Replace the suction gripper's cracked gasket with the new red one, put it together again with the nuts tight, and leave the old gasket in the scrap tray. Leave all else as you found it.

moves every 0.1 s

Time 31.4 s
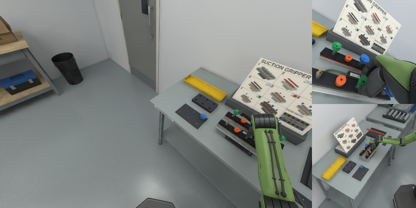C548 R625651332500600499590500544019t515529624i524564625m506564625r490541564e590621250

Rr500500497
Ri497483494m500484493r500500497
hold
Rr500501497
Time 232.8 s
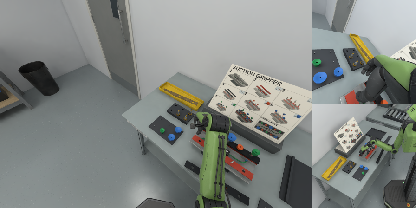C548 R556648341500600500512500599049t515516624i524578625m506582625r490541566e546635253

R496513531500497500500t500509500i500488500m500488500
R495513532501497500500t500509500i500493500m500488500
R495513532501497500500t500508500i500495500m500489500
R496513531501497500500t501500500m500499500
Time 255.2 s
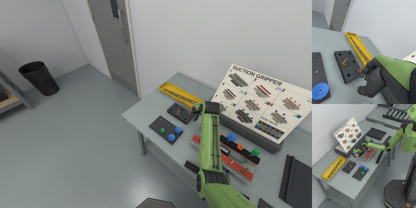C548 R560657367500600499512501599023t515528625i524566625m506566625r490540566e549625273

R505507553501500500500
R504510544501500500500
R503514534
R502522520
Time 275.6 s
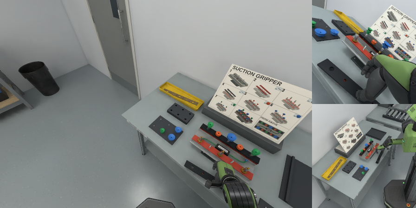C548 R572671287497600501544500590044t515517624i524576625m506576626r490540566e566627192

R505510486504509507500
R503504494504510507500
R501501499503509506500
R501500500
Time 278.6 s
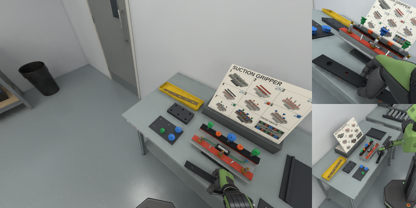C548 R573681285488599508555500584028t515524624i523568626m506568625r490540562e567624186

Ri499486496
Rr500500497
hold
R500496500r500501497
R500487500499500499500
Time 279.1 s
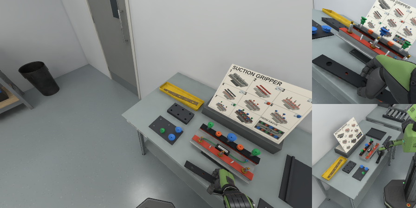C548 R573680285488599508555500584028t515524624i524567626m506567625r490541558e567624186

R500475503499500498500
R501465507498502498500r499501499
R503461512498503497500
R504461518498504497500
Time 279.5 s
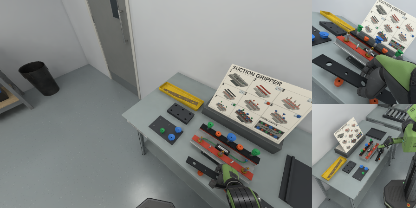C548 R574668287491599506557500582028t515524624i524567626m506567626r490542557e571624190

R505462522498505497500r500501499
R506463525498506498500
R507465527499506498500
R509470530499506499500
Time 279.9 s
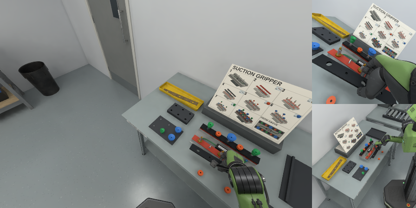C548 R576653297494600505563500578028t515524624i524567626m506567626r490543556e572631206

R512477531499505499500
R514488530499504499500
R512498523499502499500
R508506514
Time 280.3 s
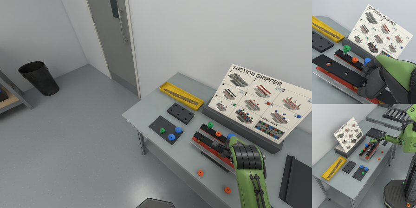C548 R581648308496600503567501574028t515524624i524567626m506567626r490543556e573633222

R504507506501500500500
R502504501
hold
hold
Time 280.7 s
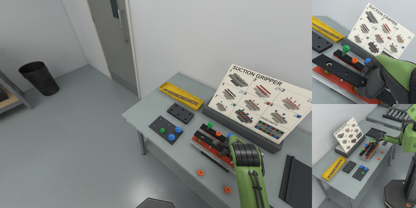C548 R583650310496600504567500574028t515524624i524567626m506567626r490543556e573633223

hold
R500501501
R500503502
R500505501
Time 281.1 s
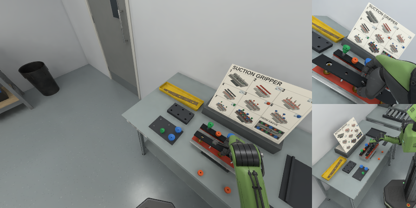C548 R583650310495600504567500574028t515524624i524567626m506567626r490543556e573633223

R500506501
R500507500501500501500
R500508500
R500508499
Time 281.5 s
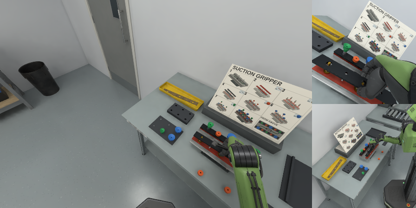C548 R583654311495600505567500574028t515524624i524567626m506567626r490543556e573633221

R500507499
R499507500501500501500
R499507500
R500507500
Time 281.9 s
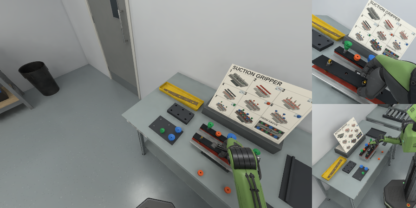C548 R583657311494600506567500574028t515524624i524567626m506567626r490543556e572633219

R500506500
R500507500
R500507499501500501500
R499506499
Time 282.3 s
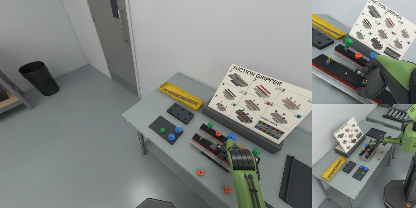C548 R583660311493600506567500574028t515524624i524567625m506567626r490543556e571633218

R500505499
R500504500
hold
hold
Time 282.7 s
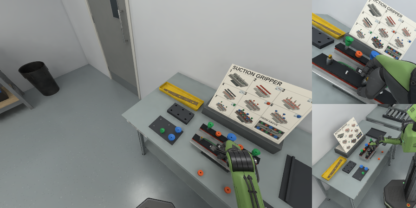C548 R583662311492599507567500574028t515524624i524567625m506567626r490543556e571633217

hold
R499500500t501515496i499493498m500493497
Rt499500500i500499500m500499500
Rt500499500i500502500m500501500
Rt500498500i500503500m500503500
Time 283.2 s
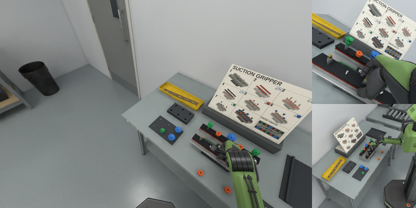C548 R583662311492599507567500574031t515522625i524569626m506569626r490543556e571633217

Rt500497500i500504500m500504500
Rt500493500i500507500m500508500r500499502
Rt500495500m500506500r500498506
Rt500498500r501497507
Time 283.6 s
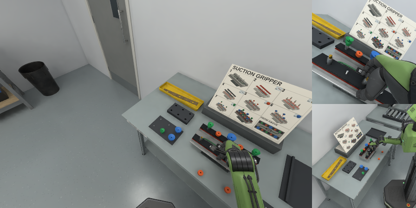C548 R583662311492599507567500574044t515517625i524575626m506576626r490542558e571633217

R500500500i499501500r500498506
Rr500500505
R500494500
R500484500498499498500
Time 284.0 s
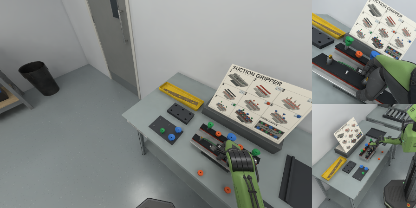C548 R583661311493599507567500574044t515517625i524576626m506577626r490540565e571633217

R499475501497497496500r500500501
R498469501496495495500
R495472498496494496500
R489480493497493497500
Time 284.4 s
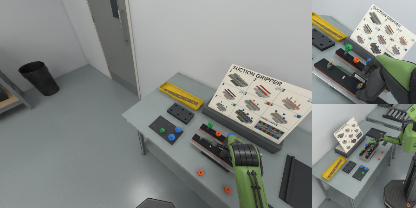C548 R582650310498600502563500578044t515517625i523576626m506577626r490540566e572633223

R480492486498490498500
R471501480499486499500
R464508475500483500500
R461510474500482500500
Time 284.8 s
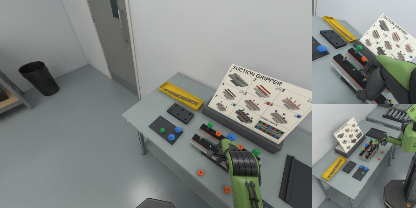C548 R572649303500600500547500588044t515517625i523576626m506577626r490540566e565635216

R464512476500484500500
R471515481500487501500
R480523488500491501500
R489532494500494500500
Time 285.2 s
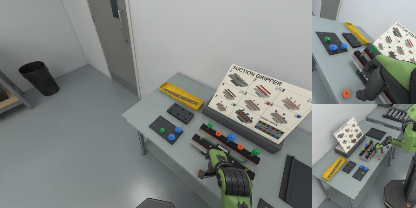C548 R560656295500600500530500596044t515517625i523576626m506577626r490540566e552635203

R495539498500496500500
R498542499
R499538500500499501500
R500529500
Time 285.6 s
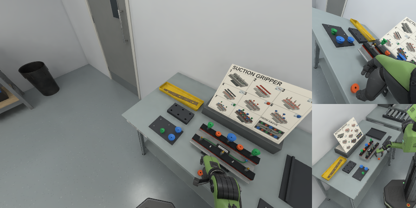C548 R559672294500600500526500597044t515517625i523576626m506577626r490540566e548633198

R500518500
R500508499
hold
R500500500
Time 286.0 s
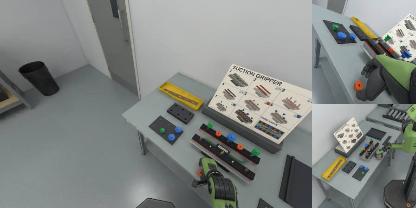C548 R559677294500600500526500597044t515517625i523576626m506577626r490540566e547633197

hold
R500504500
R500511499500499500500
R500516498
R500516498500499500500
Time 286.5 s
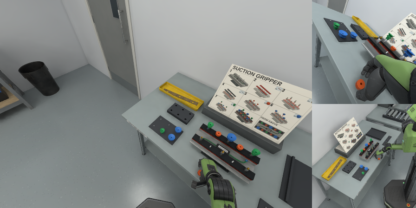C548 R559680294500600500525500597044t515517625i523576626m506577626r490540566e547633197

R500512499
hold
hold
hold
Rt500506500i500494500m500494500
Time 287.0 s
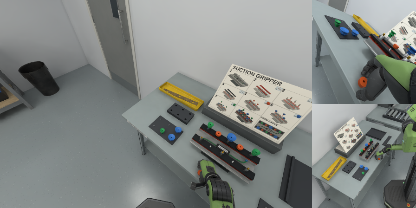C548 R559683293500600500524500597044t515517625i523576626m506577626r490540566e547633197

hold
Ri500494500m500494500
Rt500505500i500494500m500494500
Rt500505500i500494500m500494500
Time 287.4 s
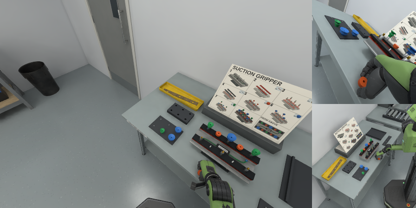C548 R559683293500600500524500597031t515523625i523569626m506569626r490540566e547633197

Rt500505500i500494500m500494500
Rt500505500i500494500m500494500
Rt500505500i500494500m500493500
Rt500504499i500498499m500497499
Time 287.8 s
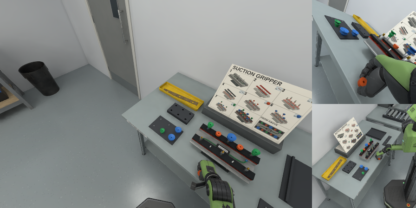C548 R559683293500600500524500597021t515527625i524563626m506563627r490540566e547633197

Rt501510497i499497498m500496497r500500498
Rt501515495i499495497m500494496r500500497
Rt501516495i499493498
Rt501515496m499492497r500500497
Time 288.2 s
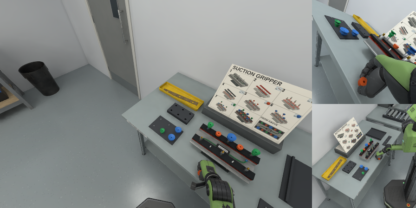C548 R559683293500600500524500597020t515529624i524563625m507564626r490540564e547633197

Rr500500497
hold
Rr500500497
hold
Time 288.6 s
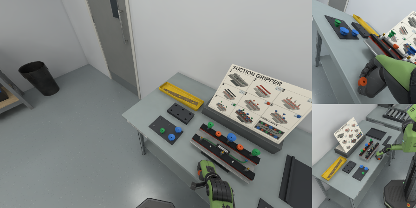C548 R559683293500600500524500597019t515529624i524563625m506563626r490540560e547633197

R500496501i499493498m500492497r500501497
R500488501500500500500
R500477501500501500500
R500468501r500501498
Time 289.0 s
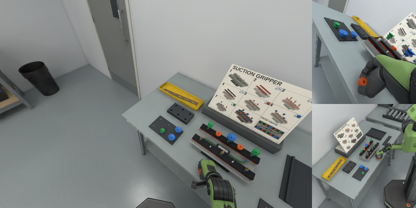C548 R559679294500600500525500597019t515529624i524562625m506563626r490541557e547633197

R503464506500502500500
R507464514500503500500
R513467525500505500500
R517471534500507500500
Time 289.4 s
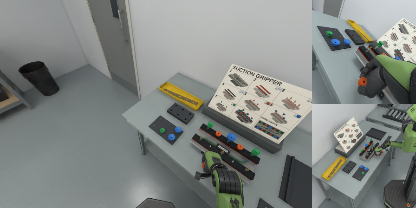C548 R562664299500600500529500596019t515528624i524562625m506563626r490542556e552635205

R520474539499507500500
R520477539499507500500
R518481534500506500500
R515486528500505500500
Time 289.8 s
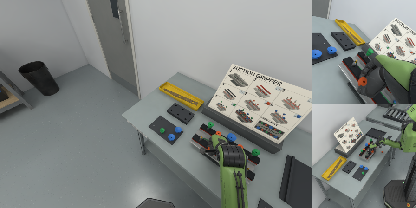C548 R569655314500600500539500592019t515528624i524562625m506563626r490542556e558637225

R511493519500503500500
R506503511
R503507504
R501504501
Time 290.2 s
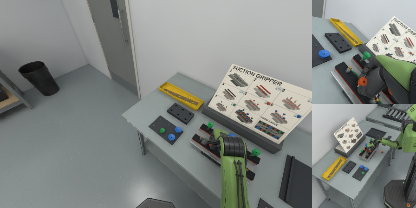C548 R572655320500600499541501591019t515528624i524562625m506563626r490542556e560637231

R500501500
hold
hold
hold
R499501499
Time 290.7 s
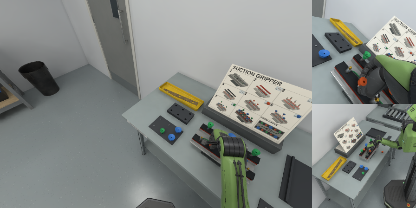C548 R572655320500600500541500591019t515528624i524562625m506563626r490542556e560637231

R499502499
R499503500
R500504500500499500500
R500504500
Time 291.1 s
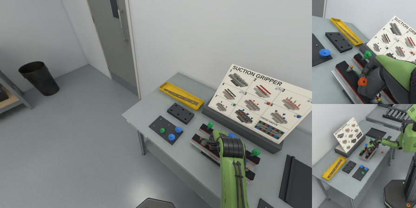C548 R572656320500600500540500591019t515528624i524562625m506563626r490542556e560637230

R500504500
R500504500
R500504500
hold
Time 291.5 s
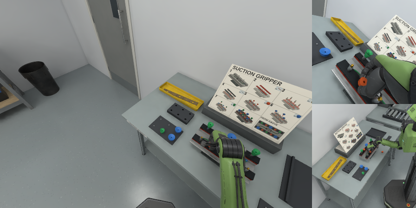C548 R572658320500600500540500592019t515528624i524562625m506563625r490542556e559637229

hold
Rt501511497i499495498m500494498r500501500
Rt500504499i500498499m500498499r500501500
Rt500499500i500501500m500501500r500499500
Rt500498500i500502500m500502500r500499500
Rt500497500i500503500m500503500
Rt500496500i500504500m500504500
Rt500497500i500504500m500504500r500500501
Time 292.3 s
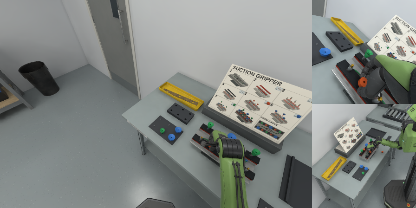C548 R572658320500600500540500591027t515524624i524566625m506567626r490542556e560637229

Rt500499500i500503500r500499505
R502500499500501500500t500501500i500502500r500499506
R512500494500505500500r500499505
R521500492500509500500r500499505
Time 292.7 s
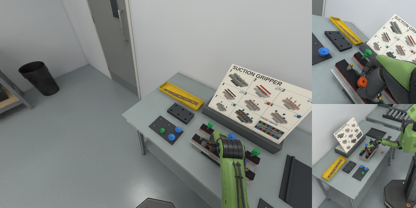C548 R574658319500600500543500590030t515524624i524569625m506569626r490541561e561637228

R515500503r500499504
R502500517500499500500r500500503
R485499522500492500500
R475499517500488500500r500500501
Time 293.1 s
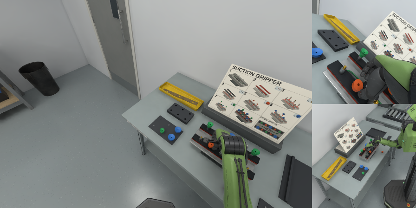C548 R575658323500600499543501590035t507519624i524569625m506570626r490540565e561636233

R471499505501488500500t509506500
R475499495501491500500t513512500
R487500483501497500500t508511499
R500500476500502500500t501502500
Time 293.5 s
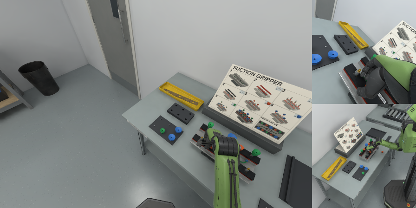C548 R567658321500600500532500595029t517526624i524569625m506570626r490540566e555638230

R515500477500508500500t498499500
R524501484500512500500
R528502494499512500500m498489497
R527502503499510500500t499499500m499488497
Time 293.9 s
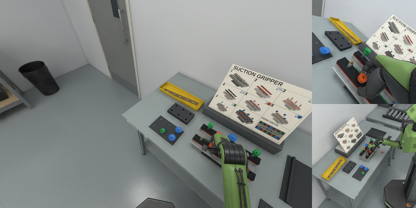C548 R574658315500600501544499590034t516525624i526576626m506572626r490540566e563636224

R516501515499505500500i497492499m500496499
R502499523500498500500m501500500
R485499523500492500500i500499500
R475500516500488500500i500501500m500502500
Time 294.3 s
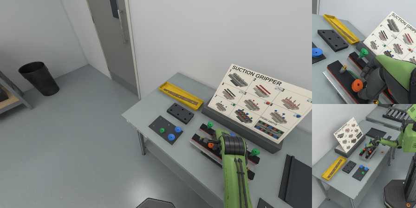C548 R576658323500600500543500590033t508520624i523568625m507568625r490540566e562636232

R472499505501488500500t508505500
R474499495501491500500t513512500i500501500
R486500484500497500500t508511499
R500501476500503500500t501503500
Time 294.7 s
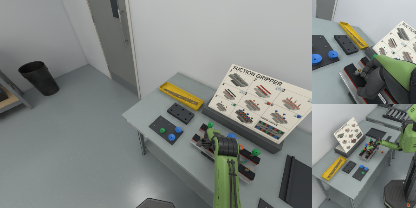C548 R567658321500600500532500595029t517526624i523569625m506570625r490540566e555638230

R516500477500508500500t498499500
R525500483500512500500m500498500
R528502494499512500500m498489498
R526502503499510500500i498494499m499488498
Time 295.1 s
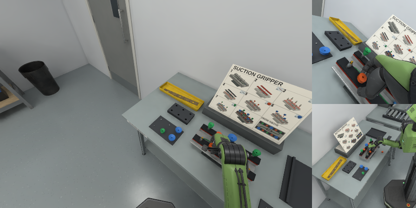C548 R574658315500600501544499590034t515525624i525576626m506571626r490540566e562636224

R515500515499505500500i498491499m500496499
R501499524500498500500i500497500m500501500
R485500524500492500500
R476500516500488500500i500501500
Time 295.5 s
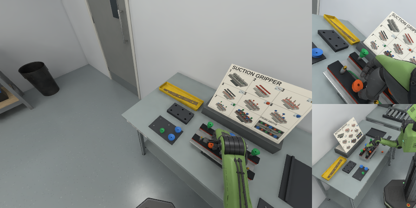C548 R575658323500600500543500590034t507520624i524568625m506569625r490540566e562636233

R472500504500489500500t509505500i500501500
R474499495501491500500t514511500
R486500484501496500500t509511499
R500500476500502500500t501503500
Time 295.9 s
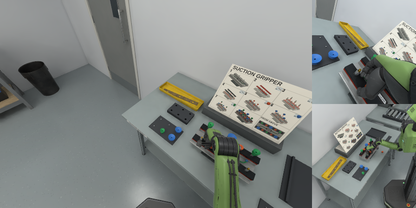C548 R567658321500600500532500595029t517525624i524569625m506569625r490540566e555638230

R516500477500508500500t498499500
R525500484500512500500
R529502494499513500500m498489498
R527502503499511500500m499488497
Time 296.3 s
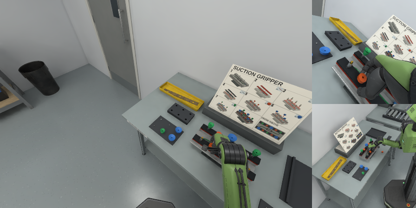C548 R574658315500600501544499590034t515525624i525576626m506571625r490540566e563636224

R515501515499505500500i498492499m500496499
R501499524500498500500i499497500m500500501
R485499523500492500500i500499500m500502501
R475499516500488500500i500501500
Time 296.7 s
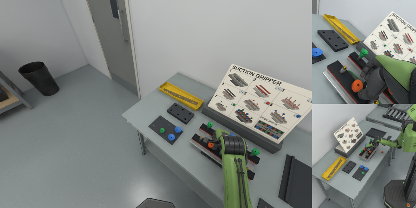C548 R576658323500600500544500590034t507519624i523568625m506568625r490540566e562636233

R472500504501488500500t508506501
R474499495501491500500t513512501
R486500484t508511500
R500500477500502500500t501502500
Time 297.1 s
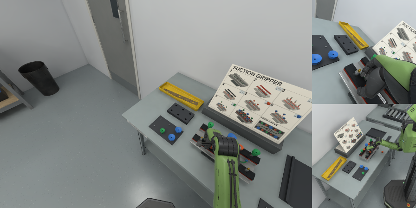C548 R567658321500600500532500595028t517526625i524569625m506569625r490540566e555638230

R516500477500508500500
R525500483500512501500t498498500
R528502494499513500500m499489498
R527502503499511500500i498494499m499488497
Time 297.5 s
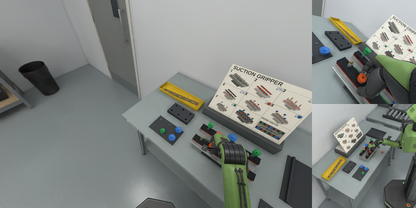C548 R574658315500600501544499590034t516525625i525576626m506571626r490540566e562636224

R516501515499505500500i498491499m500496499
R501499523500498500500i500497500m500501500
R484500524500491500500i500500501
R475500517500488500500i500501500
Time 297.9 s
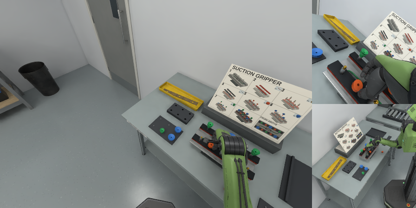C548 R575658323500600500543500590034t507520625i524568626m506569625r490540566e561636233

R472499505501489500500i500501500
R475499495501491500500t514512500
R486500484500496500500t508511498
R500500476500502500500t501503499
